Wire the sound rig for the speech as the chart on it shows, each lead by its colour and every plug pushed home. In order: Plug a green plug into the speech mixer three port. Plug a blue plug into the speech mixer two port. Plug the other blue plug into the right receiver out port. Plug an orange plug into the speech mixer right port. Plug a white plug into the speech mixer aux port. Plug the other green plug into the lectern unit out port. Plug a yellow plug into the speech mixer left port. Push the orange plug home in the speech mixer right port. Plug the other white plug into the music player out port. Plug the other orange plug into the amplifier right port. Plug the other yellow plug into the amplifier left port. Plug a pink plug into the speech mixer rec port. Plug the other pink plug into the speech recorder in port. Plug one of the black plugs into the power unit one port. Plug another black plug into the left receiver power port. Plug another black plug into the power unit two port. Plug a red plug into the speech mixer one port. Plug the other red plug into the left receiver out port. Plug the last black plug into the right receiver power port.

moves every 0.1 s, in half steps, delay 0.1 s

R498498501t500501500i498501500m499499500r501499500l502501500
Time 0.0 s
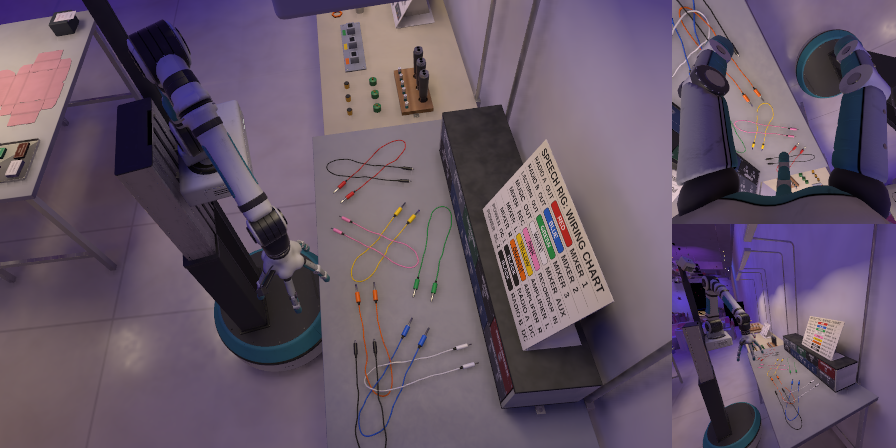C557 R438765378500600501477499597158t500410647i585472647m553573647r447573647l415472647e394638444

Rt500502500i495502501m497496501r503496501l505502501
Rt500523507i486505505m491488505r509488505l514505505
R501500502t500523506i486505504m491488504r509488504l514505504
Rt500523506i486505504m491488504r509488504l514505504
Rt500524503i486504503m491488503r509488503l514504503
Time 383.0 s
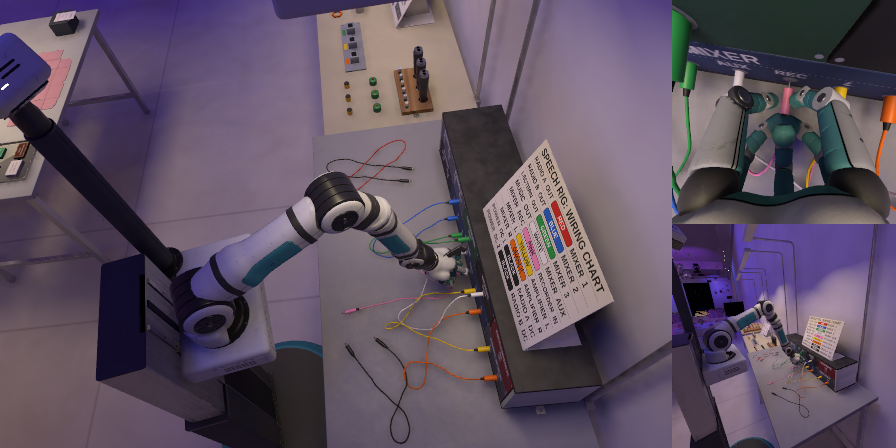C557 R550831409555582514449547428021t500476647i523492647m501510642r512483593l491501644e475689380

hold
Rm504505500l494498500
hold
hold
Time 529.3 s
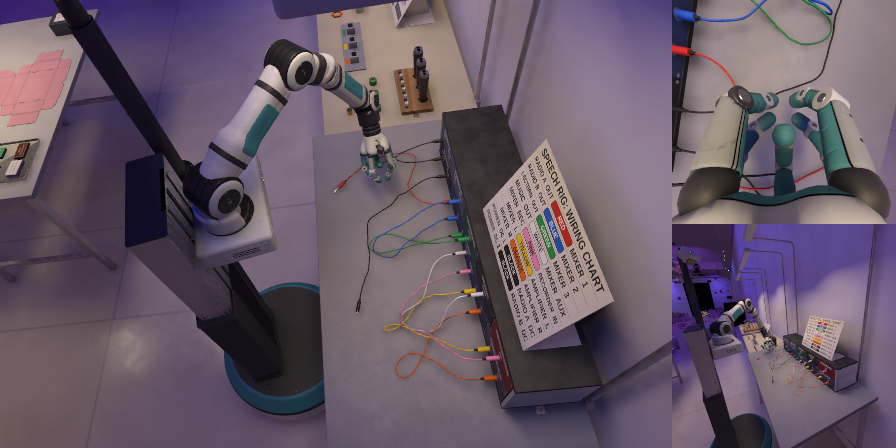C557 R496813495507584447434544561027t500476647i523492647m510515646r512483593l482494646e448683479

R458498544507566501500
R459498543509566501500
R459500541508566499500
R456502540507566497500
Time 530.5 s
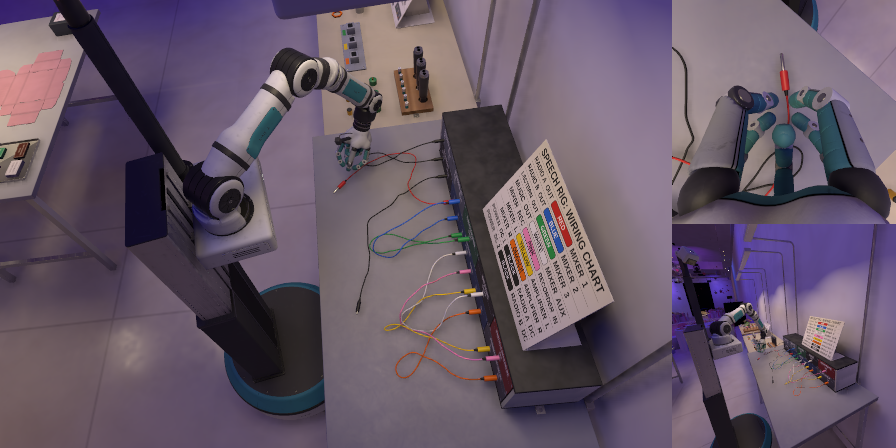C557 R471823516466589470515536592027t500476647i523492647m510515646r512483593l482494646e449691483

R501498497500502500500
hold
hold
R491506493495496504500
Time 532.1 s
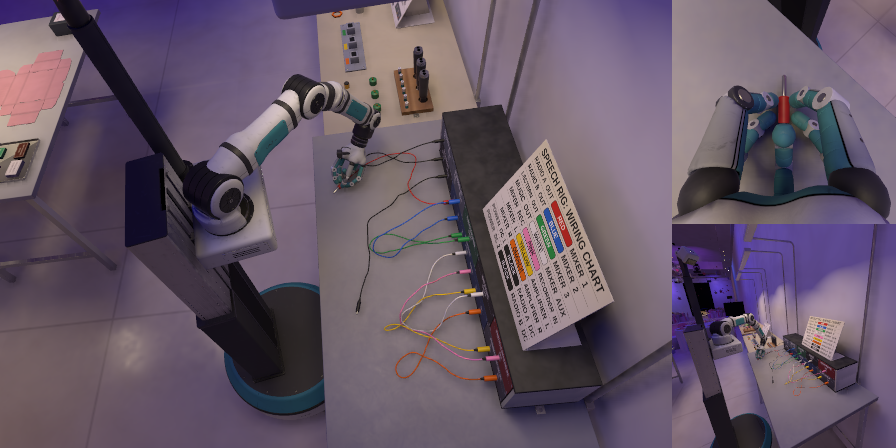C557 R463840510456574449495554584026t500476647i523492647m512512645r512483593l485492645e450717489

R496504495m497505502l496507502
Rm495508503l494509502
Rm495510503l492508503
Rm490499500l503509500
Rm489492493l511509493
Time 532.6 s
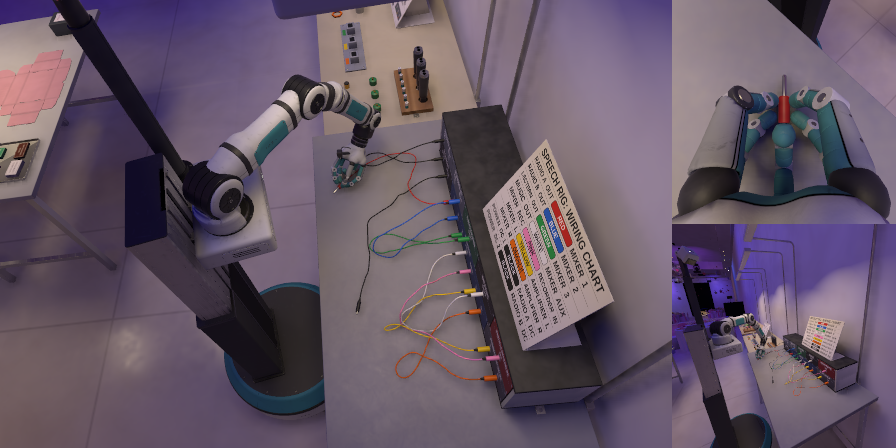C557 R463840510456574449495554584025t500476647i523492647m511512646r512483593l485493646e449717489

Rm489493493l510509493
Rm492497495l505508495
Rm491499496l503508496
Rl503508497
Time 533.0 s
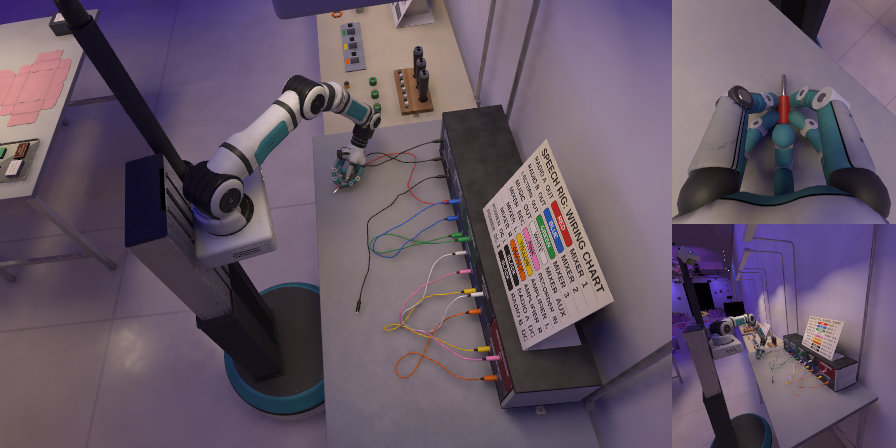C557 R463840509456574449495554584023t500476647i523492647m509509644r512483593l488494644e449717489

Rm492499497l503508497
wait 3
R498500496
R498496496
R498492496
R499488498
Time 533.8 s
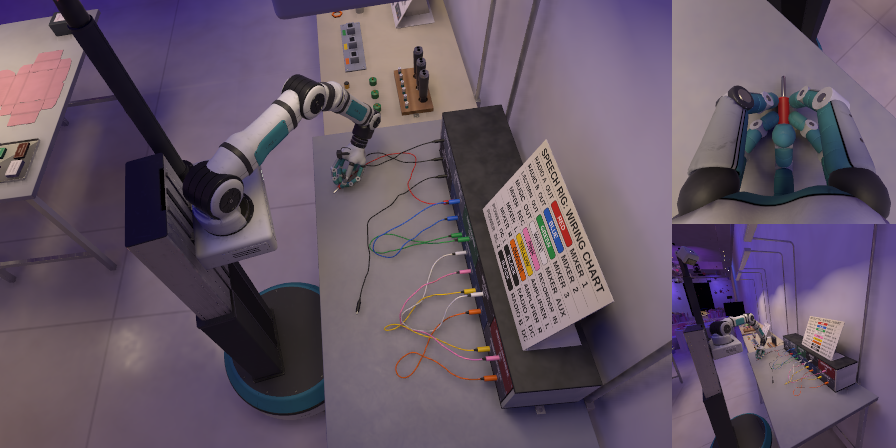C557 R463840509456574449495554584024t500476647i523492647m507512645r512483593l486496645e449716489

R501484497m493496496l506506496
R498478496502500499500m493494495l508505495
R498466494505500496500m492493494l509506494
R498454496507498495500l510506494
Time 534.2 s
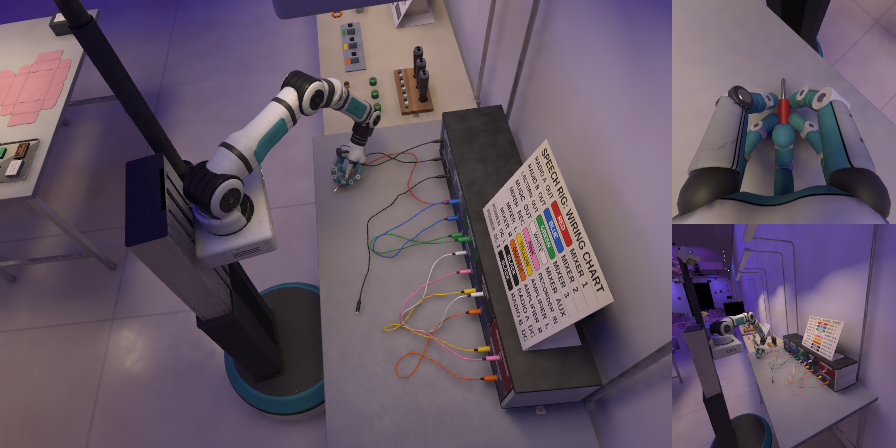C557 R463836509457575450495553585024t500476647i523492647m507513645r512483593l485497645e449713488

R505440496508488492500m491492493l510507493
R514434496511476491500
R526440494512462493500
R536452492510454494500
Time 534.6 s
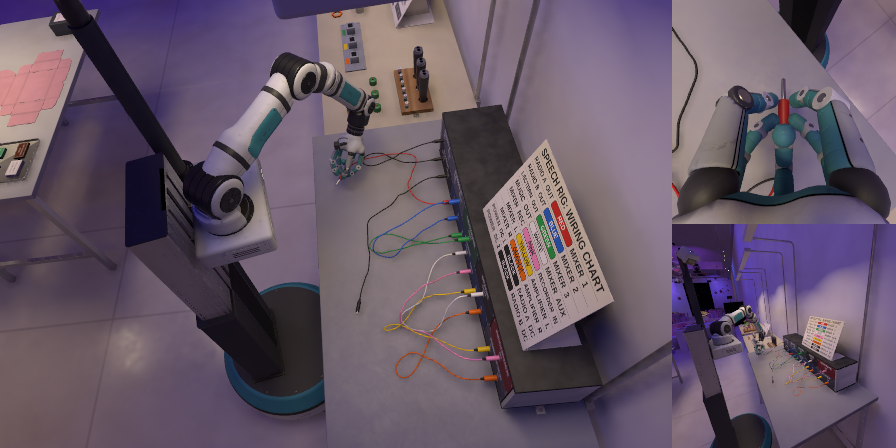C557 R466824509468581451487547587024t500476647i523492647m506513645r512483593l486498645e447697487

R540466492511448495500
R541474494509446496500
R541480494507444497500
R543486493508444499500
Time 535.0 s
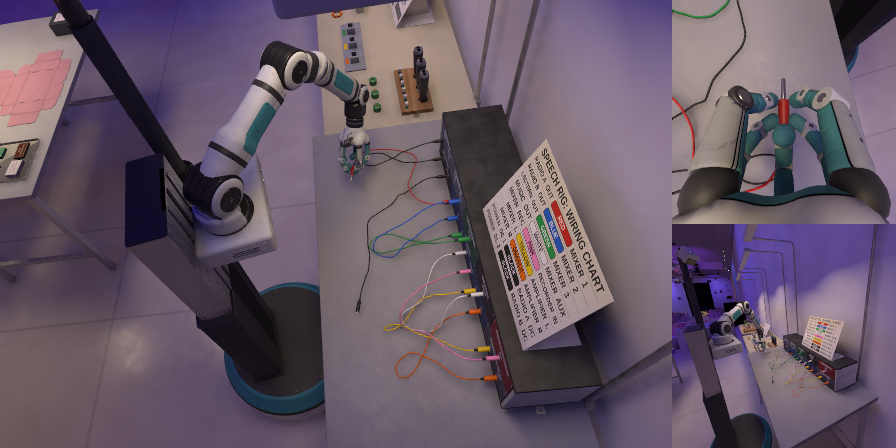C557 R477817507493586450450541576024t500476647i523492647m506513645r512483593l486498645e442685485

R544488490506446500500
R546486490506446500500
R544488490504444498500
R544488490502444499500
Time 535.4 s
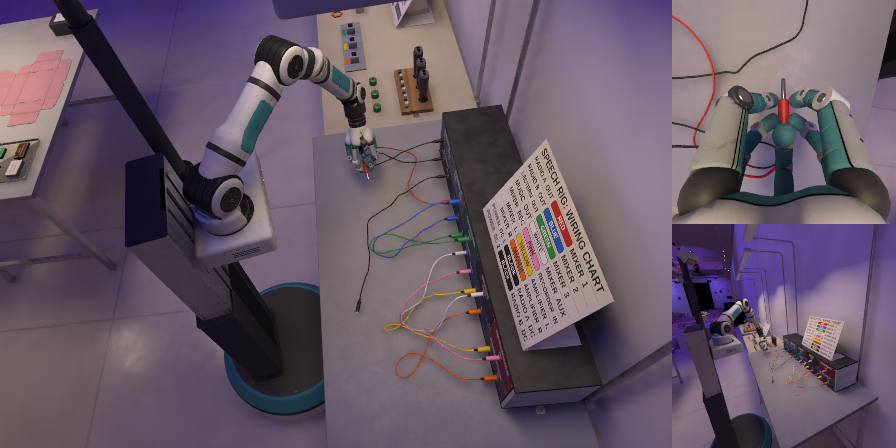C557 R488815506513588455422538551024t500476647i523492647m506513645r512483593l486498645e441680482

R543490493502444499500
R544490492501444497500
R544492492498444496500
R546492491497446497500
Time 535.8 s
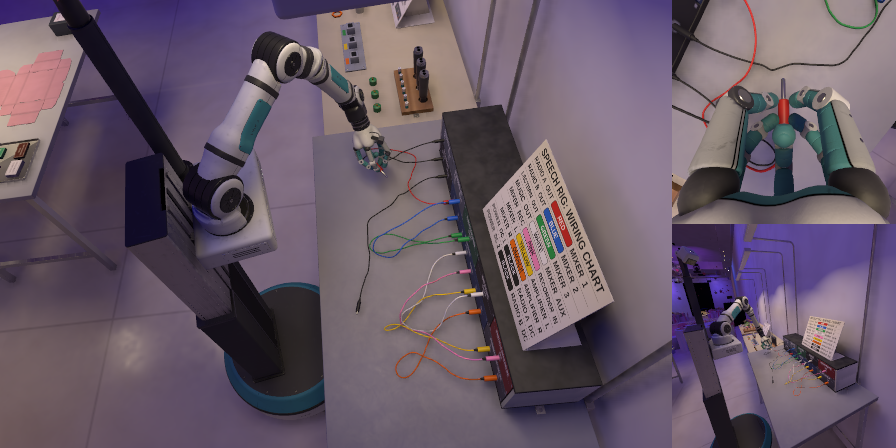C557 R499813505532588465408538513024t500476647i523492647m506513645r512483593l486498645e442675479

R546492491496446495500
R546492491498444494500
R544492492499444492500
R544492492498446490500
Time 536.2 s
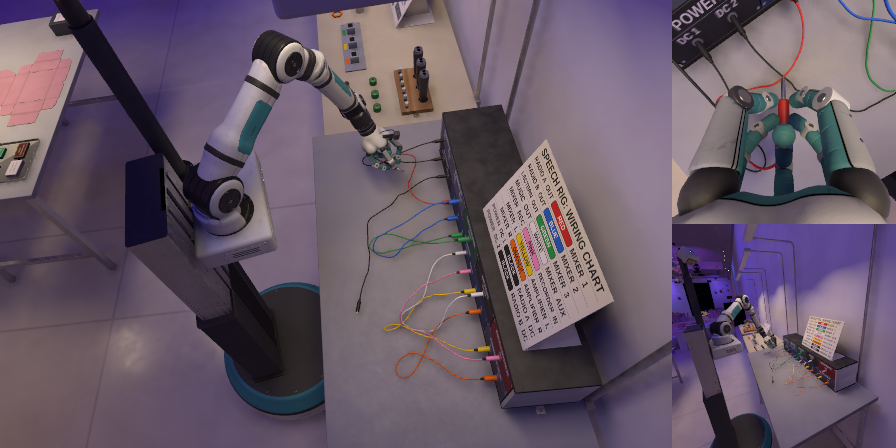C557 R508812504545586477411540478024t500476647i523492647m506513645r512483593l486498645e443673476

R547494493498448490500
R550494496499450487500
R559496495500456485500
R568496497500466485500
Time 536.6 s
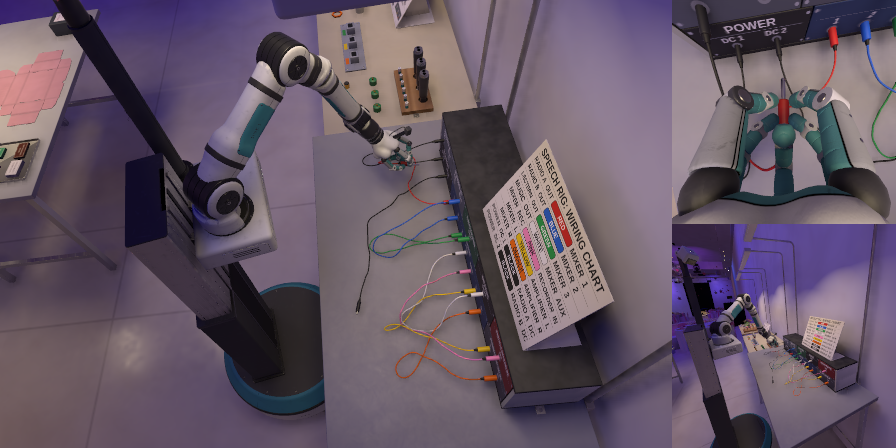C557 R520811504557582496430546445024t500476647i523492647m506513645r512483593l486498645e447671471

R569496499500480485500
R564496502501492487500
R550498501502498490500
R538498502
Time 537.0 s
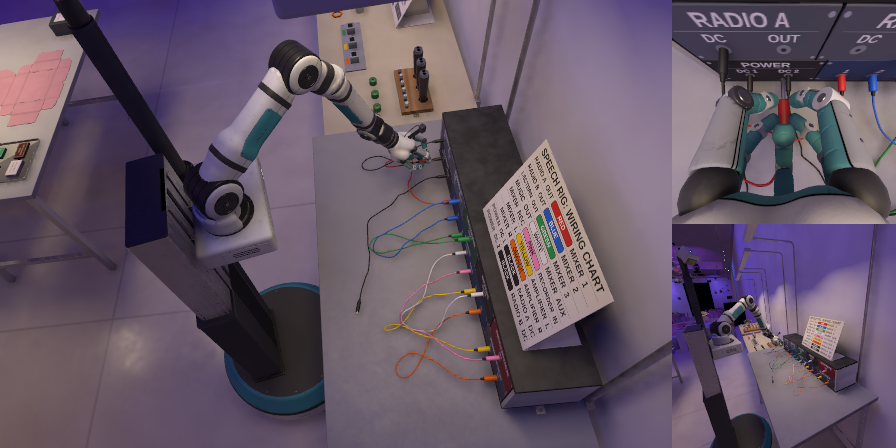C557 R535811505565576504443552437024t500476647i523492647m506513645r512483593l486498645e453675468

R519498499501500497500
hold
hold
hold
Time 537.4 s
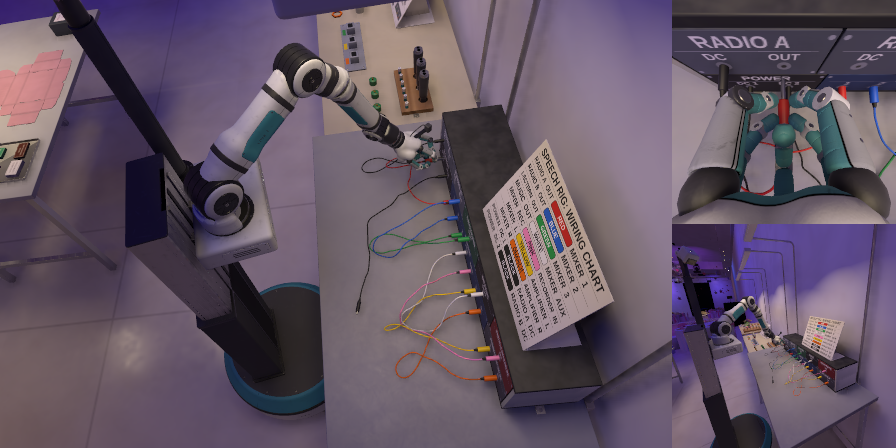C557 R538811505566575504444553437024t500476647i523492647m506513645r512483593l486498645e455677468

R499498498
R504498498499502503500
R512496497498504512500
R517494499500504515500
R514496498
